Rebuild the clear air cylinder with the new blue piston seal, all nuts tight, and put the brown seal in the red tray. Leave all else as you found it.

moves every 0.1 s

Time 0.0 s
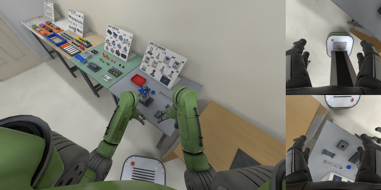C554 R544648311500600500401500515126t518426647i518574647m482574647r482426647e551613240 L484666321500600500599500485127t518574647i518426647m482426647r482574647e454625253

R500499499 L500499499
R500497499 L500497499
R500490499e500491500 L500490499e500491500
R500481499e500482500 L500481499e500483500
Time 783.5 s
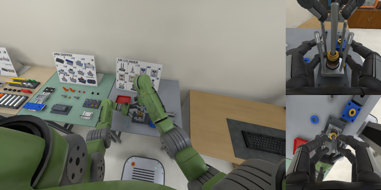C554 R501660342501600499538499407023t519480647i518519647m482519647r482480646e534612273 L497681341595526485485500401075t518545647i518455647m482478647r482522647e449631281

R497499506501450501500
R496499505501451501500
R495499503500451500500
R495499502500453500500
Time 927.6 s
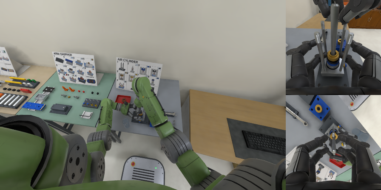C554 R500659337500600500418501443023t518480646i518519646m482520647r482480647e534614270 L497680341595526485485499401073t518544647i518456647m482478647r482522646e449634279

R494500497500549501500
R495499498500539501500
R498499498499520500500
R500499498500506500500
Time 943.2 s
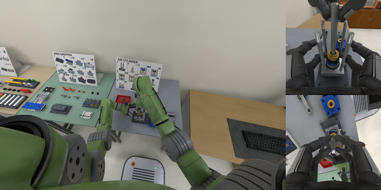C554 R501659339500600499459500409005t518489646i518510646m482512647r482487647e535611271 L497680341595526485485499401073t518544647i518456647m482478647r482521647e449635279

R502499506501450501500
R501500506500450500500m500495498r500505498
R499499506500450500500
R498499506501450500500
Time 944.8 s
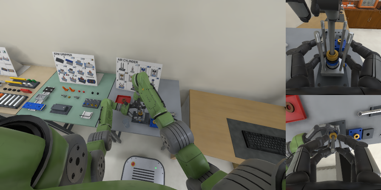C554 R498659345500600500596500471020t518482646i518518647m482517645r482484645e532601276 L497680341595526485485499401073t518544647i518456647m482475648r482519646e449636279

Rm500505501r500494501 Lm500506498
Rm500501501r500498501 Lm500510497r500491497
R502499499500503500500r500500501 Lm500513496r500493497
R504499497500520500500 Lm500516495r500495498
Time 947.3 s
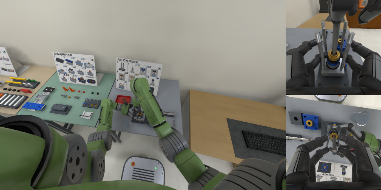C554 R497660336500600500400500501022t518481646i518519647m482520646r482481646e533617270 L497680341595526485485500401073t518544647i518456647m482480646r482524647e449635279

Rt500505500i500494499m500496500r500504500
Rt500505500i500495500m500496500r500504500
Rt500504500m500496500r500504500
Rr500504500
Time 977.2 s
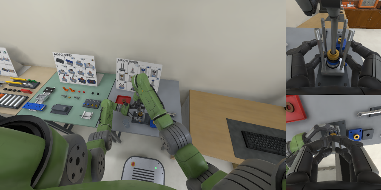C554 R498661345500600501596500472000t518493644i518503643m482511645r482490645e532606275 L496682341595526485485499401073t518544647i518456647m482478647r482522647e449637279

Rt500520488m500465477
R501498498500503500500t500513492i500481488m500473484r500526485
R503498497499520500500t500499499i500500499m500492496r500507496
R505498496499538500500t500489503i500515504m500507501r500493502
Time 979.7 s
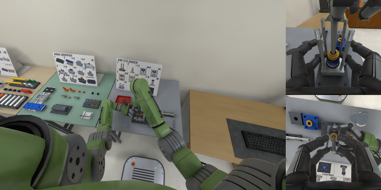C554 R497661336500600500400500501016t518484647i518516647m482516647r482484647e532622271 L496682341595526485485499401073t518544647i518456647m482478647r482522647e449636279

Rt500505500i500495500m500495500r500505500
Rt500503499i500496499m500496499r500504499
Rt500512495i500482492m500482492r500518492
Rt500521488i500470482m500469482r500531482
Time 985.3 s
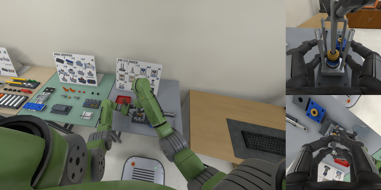C554 R499661336499600499409499458000t518494643i518504642m482511645r482490645e534619271 L496682341595526485485499401073t518544647i518456647m482478647r482522647e449636279

R507498504501450500500
R505498504500450500500
R504498505501450500500
R502498506501450500500
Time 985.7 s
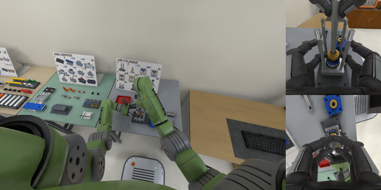C554 R501661339500600500468500405000t518494643i518504642m482511645r482490645e534616271 L496682341595526485485499401073t518544647i518456647m482478647r482522647e449637279

R501499506501450500500r500535476
R500498506500450500500m500464476
R499498506500450501500
R498498506500450501500
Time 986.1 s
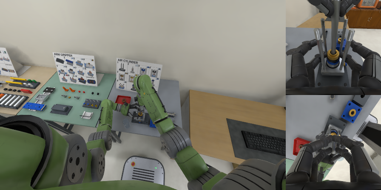C554 R501661342500600499538499407000t518494643i518504642m482511645r482490645e534612273 L496682341595526485485499401073t518544647i518456647m482478647r482522647e449637279

R496498505501450501500
R495498504501450500500m500463476r500536476 L500500499
R495499502501451500500
R496498501500461500500
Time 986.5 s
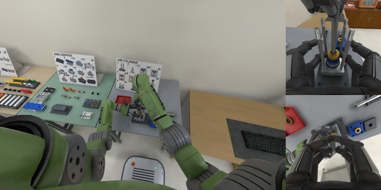C554 R499661344500600500585500447000t518494643i518504642m482511645r482490645e532608275 L496683341595526485485499401073t518544647i518456647m482478647r482522647e449637279

R498498500500480500500
Rm500464476
hold
R501498499500500501500r500535476
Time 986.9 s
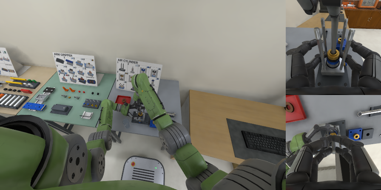C554 R498661345500600500596500471000t518494643i518504642m482511645r482490645e532607276 L496683341595526485485499401073t518544647i518456647m482478647r482522647e449637279

hold
hold
Rt500517490i500475484m500467479r500532479
R501498498500503500500t500506497i500490495m500482491r500517491
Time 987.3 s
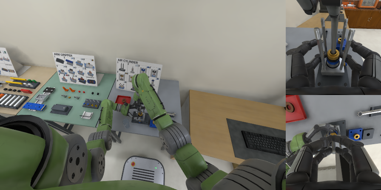C554 R498661345500600500596500471000t518494643i518504642m482511645r482490645e532607276 L496683341595526485485499401073t518544647i518456647m482478647r482522647e449637279

R503498497500520500500t500492502i500509502m500501499r500498499e501495499 Le500501502
R506498495500538500500t500487503i500516504m500508501r500491501
R507499494500547500500m500509501r500490501
R507500493499549500500m500509502r500491502
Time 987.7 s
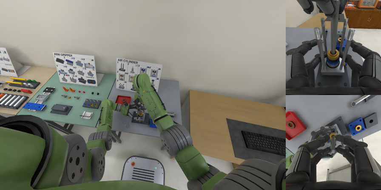C554 R500660344500600501574501433017t518483646i518516646m482517646r482483646e533608274 L496683341595526485485499401073t518544647i518456647m482478647r482522647e449637279

R505500493499550500500m500503501r500497501
R504500492500550500500
R502500491500550500500
R501499491499550500500r500501500
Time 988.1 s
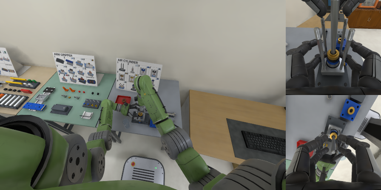C554 R501661341500600501512501401023t518481646i518519646m482520647r482480647e534612272 L496683341595526485485499401073t518544647i518456647m482478647r482522647e449637279

R500499491499550500500
R499500492500550500500
R497500492500550500500
R496499493499549500500
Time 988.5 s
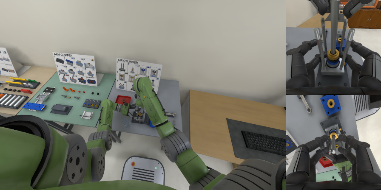C554 R501661338500600500444500417023t518481646i518520646m482520647r482480647e534617270 L496683341595526485485499401073t518544647i518456647m482478647r482522647e449637279

R495499494499549500500
R494499495500550500500
R493499496500550500500
R494500497500547500500
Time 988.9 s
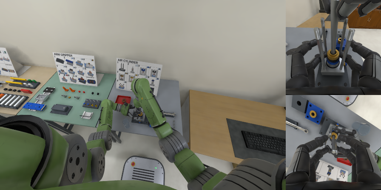C554 R498660336500600500406500466023t518481646i518520646m482520647r482480647e533620271 L496683341595526485485499401073t518544647i518456647m482478647r482522647e449637279

R497500498500530500500
hold
R500499499
hold
Lm500492500r500508500
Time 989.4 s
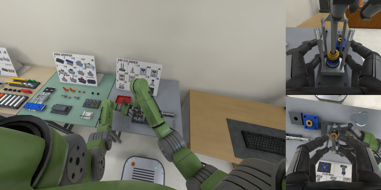C554 R497661336500600500400500501023t518481646i518520646m482520647r482480647e532621271 L496683341595526485485499401073t518544647i518456647m482478647r482522647e449637279

R501499499 Lm500489500r500511500
hold
hold
Lm500500499r500500499
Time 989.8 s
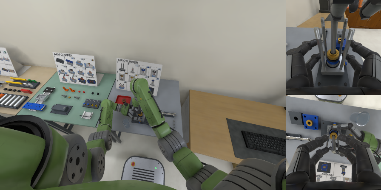C554 R497660336500600500400500501023t518481646i518520646m482520647r482480647e532621271 L496683341595526485485499401073t518544647i518456647m482469647r482531647e449637279

Lr500498500
Lm500502500
hold
Lm500501500r500499500
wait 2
R502499499500493500500
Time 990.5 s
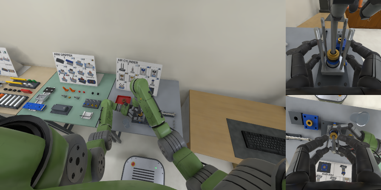C554 R497660336500600500400500500023t518481646i518520646m482520647r482480647e532621271 L496683341595526485485499401073t518544647i518456647m482470647r482530647e449637279

R502498499500485500500
R503498499500480500500
R504498499500480500500
R505498499500480500500
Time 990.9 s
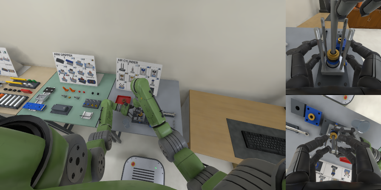C554 R498660336500600500404500473023t518481646i518520646m482520647r482480647e533620271 L496683341595526485485499401073t518544647i518456647m482470647r482530647e449637279

R504497500500480500500
R504497500500480500500
R504497501500481500500
R504497501500481500500
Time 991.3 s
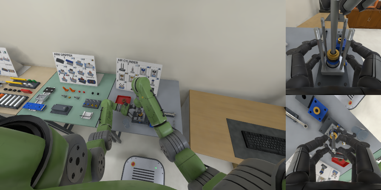C554 R499659337500600500415500447023t518481646i518520646m482520647r482480647e533618271 L496683341595526485485499401073t518544647i518456647m482470647r482530647e449637279

R503497501500480500500
R503497500500480500500
R503498500500480500500
R503498501500481500500
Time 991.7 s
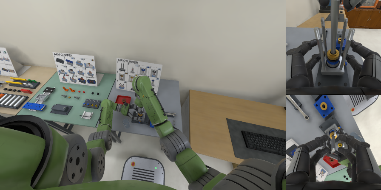C554 R500658337500600499432500427023t518481646i518520646m482520647r482480647e534616271 L496683341595526485485499401073t518544647i518456647m482470647r482530647e449637279

R503497502500481501500
R502497502501480501500
R502497501501480500500
R502497501500480500500
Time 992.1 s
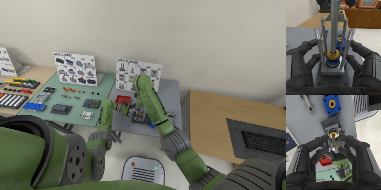C554 R501658338500600500455500411023t518481646i518520646m482520647r482480647e534614271 L496683341595526485485499401073t518544647i518456647m482470647r482530647e449637279

R502497502500481500500
R502498502500481500500
R501497502500482500500
R501498501500488500500e500492501 Le500501501
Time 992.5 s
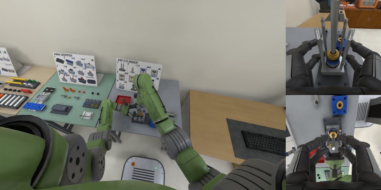C554 R501657340500600499481499402023t518481646i518520646m482520647r482480647e534612272 L496683341595526485485499401073t518544647i518456647m482470647r482530647e449637279

hold
hold
R501499498 L501499499
Rt500499500
Rt500492503i500508503m500508502r500493502
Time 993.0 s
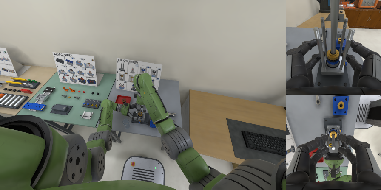C554 R501656340500600499485499401023t518480647i518520646m482520647r482480647e534611272 L496683341595526485485499401073t518544647i518456647m482470647r482530647e449637279

Rt500475505i500525505m500525504r500475504
Rt500458502i500543502m500543502r500457502
Rt500459498i500545498m500545498r500454498
Rt500468495i500532495m500532495r500468495
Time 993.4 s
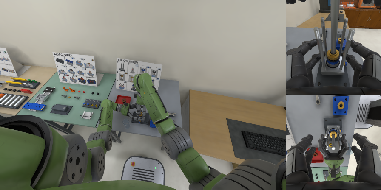C554 R501657340500600499485499401101t518441650i518558651m482558651r482442651e534611272 L496683341595526485485499401073t518544647i518456647m482470647r482530647e449637279

Rm500516496
Rt500493498
hold
Rt500506500i500498500m500498500r500503500
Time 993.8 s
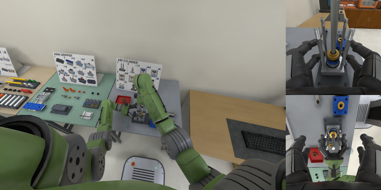C554 R501657340500600499485499401126t518425647i518573647m482574647r482427646e534611272 L496683341595526485485499401073t518544647i518456647m482470647r482530647e449637279

Rt500507500i500495500m500495500r500505500 L501499499500499501500
Rr500505500 L501499499501498501500
Rt500504500i500496500m500496500r500505500 L501499498501497503500
Rt500503500i500496500m500496500r500505500 L502499497500496504500
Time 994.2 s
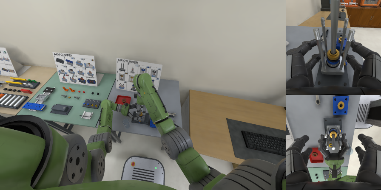C554 R501657340500600499485499401118t518433647i518567647m482568647r482434647e534611272 L496683341595529489488500401073t518544647i518456647m482470647r482530647e449638277

Ri500496500m500496500r500505500 L502498498500495504500
Rt500502500i500496500m500496500r500504500 L502498498500495504500
Rt500502500i500496500m500496500r500504500 L502498498500495504500
Rt500503500i500496500r500504500 L502498499500495504500
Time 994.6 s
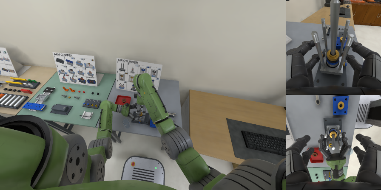C554 R501657340500600499485499401110t518436647i518562647m482562647r482439647e534611272 L497682341594535495495499400073t518544647i518456647m482470647r482530647e451639271

Rt500503500i500496500m500497500r500504500 L502499499501495504500
Rt500503500i500496500m500497500r500504500 L502499499501495504500
Rt500503500i500496500m500497500r500504500 L502499498500495504500
Rt500503500i500496500m500497500r500504500 L502498499500495504500
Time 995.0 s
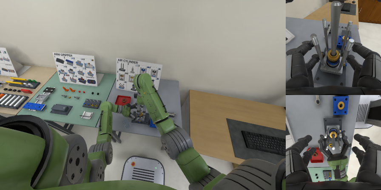C554 R501657340500600499485499401101t518441647i518557647m482559647r482444647e534611272 L497682341592540502503499400073t518544647i518456647m482470647r482530647e452639266

Rt500503500i500496500m500497500r500505500 L502499499500496503500
Rt500503500i500496500m500497500r500505500 L501499499501498502500
Rt500503500i500496500m500496500r500505500 L501499499501499501500
Rt500504500i500496500r500505500
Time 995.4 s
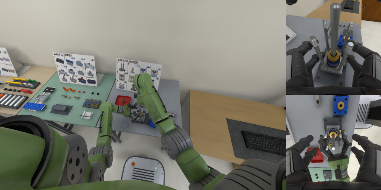C554 R501657340500600499485499401093t518444647i518553647m482555647r482449647e534611272 L498682341590542505506500400073t518544647i518456647m482470647r482530647e452640263

Rt500504500i500496500m500496500r500505500
Rt500504500i500496500m500496500r500505500
R501502499t500503500i500496500m500496500r500505500
R501505499t500503500i500496500m500496500r500505498
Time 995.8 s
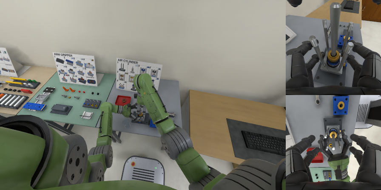C554 R501657340500600499485499401084t518449647i518548647m482551647r482455647e534611272 L498682341590542505506500400073t518544647i518456647m482470647r482530647e452640263

R501506499t500504500i500495500m500496500r500505496
R500505499t500504500i500495499m500496500r500505494
R500503499t500504500i500495497m500496500r500504493
Rt500504500i500495495m500496500r500504494
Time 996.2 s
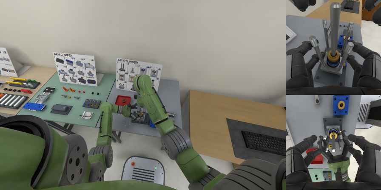C554 R501659340500600499485499401074t518453647i518543646m482547647r482461641e534612272 L498682341590542505506500400073t518544647i518456647m482470647r482530647e452640263

Rt500503499i500495493m500496498r500504493
Rt500504497i500496493m500496496r500504493
Rt500505495i500496493m500495494r500504494
Rt500505493i500496493m500495493r500504496
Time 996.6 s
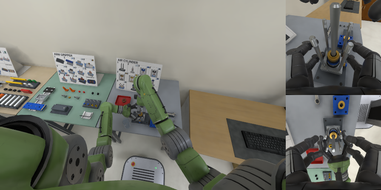C554 R501659340500600499485499401060t518459643i518536636m482540642r482468632e534612272 L498682341590542505506500400073t518544647i518456647m482470647r482530647e452640263

Rt500505493i500496493m500495493r500505498
Rt500504493i500496495m500496493
Rt500504495i500495498m500496493r500505500
Rt500504495i500495499m500496494r500505500
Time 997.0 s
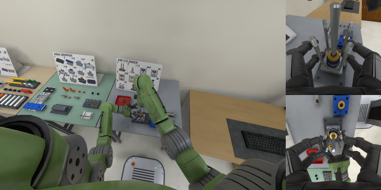C554 R501659340500600499485499401050t518465635i518531631m482535634r482472630e534612272 L498682341590542505506500400073t518544647i518456647m482470647r482530647e452640263

Rt500504495i500495500m500495496r500505500
Rt500504496i500495500m500495498r500505500
Rt500504498i500495500m500495499r500505500
Rt500503500i500495500m500495500r500505500
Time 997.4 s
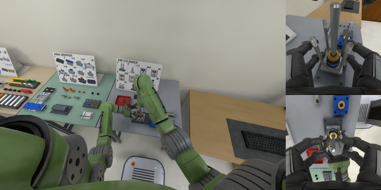C554 R501659340500600499485499401039t518470630i518525631m482529630r482478630e534612272 L498682341590542505506500400073t518544647i518456647m482470647r482530647e452640263

Rt500504500i500495500m500495500r500505500
Rt500506500i500495500m500495500r500505500
Ri500495500m500495500r500505500
Rt500505500i500495500m500495500r500505500
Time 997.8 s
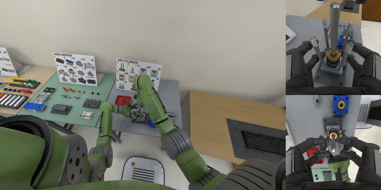C554 R501659340500600499485499401026t518476630i518519630m482523630r482484630e534612272 L498682341590542505506500400073t518544647i518456647m482470647r482530647e452640263

Rt500504500i500495500m500495500r500505500
Rt500504500i500495500m500495500r500505500
Rt500504500i500495500m500495500r500505500
Rt500505500i500495500m500495500r500505500
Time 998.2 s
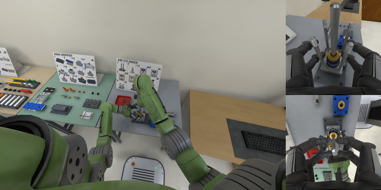C554 R501659340500600499485499401016t518481631i518513631m482517630r482490630e534612272 L498682341590542505506500400073t518544647i518456647m482470647r482530647e452640263

Rt500505500i500495500m500495500r500505500
Rt500505500i500495500m500495500r500505500
Rt500505500i500495500m500495500
Rt500505500i500495500m500495500
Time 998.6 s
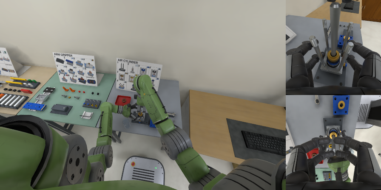C554 R501659340500600499485499401004t518487631i518507631m482511630r482495631e534612272 L498682341590542505506500400073t518544647i518456647m482470647r482530647e452640263

Rt500505500i500496500m500495500
Rt500505500m500495500
Rt500505500m500495500
R501500500t500505500
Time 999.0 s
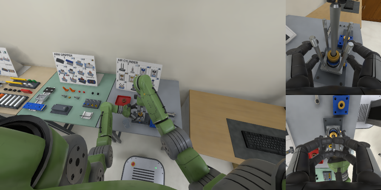C554 R501659340500600499485499401000t518492631i518505631m482508631r482495631e534612272 L498682341590542505506500400073t518544647i518456647m482470647r482530647e452640263

R501500501t500504497i500493496m500493496r500508496
R501501500t500511491i500482487m500482487r500518487
Rt500517485i500473476m500473477r500527477
Rt500520483i500470472m500470472r500530472
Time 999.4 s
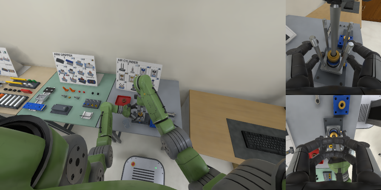C554 R501660340500600499485499401000t518494630i518504630m482506630r482496630e534612272 L498682341590542505506500400073t518544647i518456647m482470647r482530647e452640263

Rm500471473r500529473
Ri500471474m500471474
hold
R501501499
R501502499
R500503499
